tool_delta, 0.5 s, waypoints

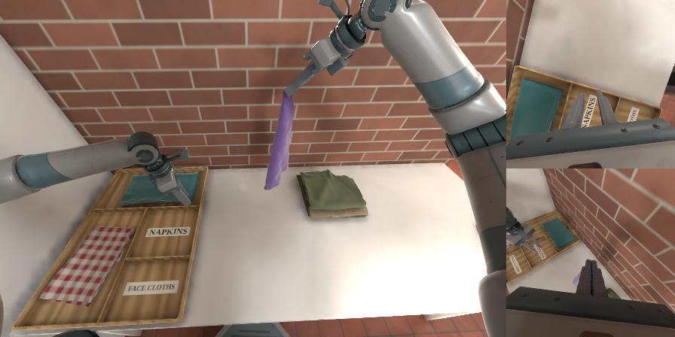R 111 220 545, -47 77 42, 67 0 74, 2. L -252 565 401, 16 98 7, 45 -1 -89, 30. Base. Head 2 45. Camera 1585, 0 71 70, 100 0 0

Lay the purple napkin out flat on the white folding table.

R424591509488493503499 L500500500 B500500500
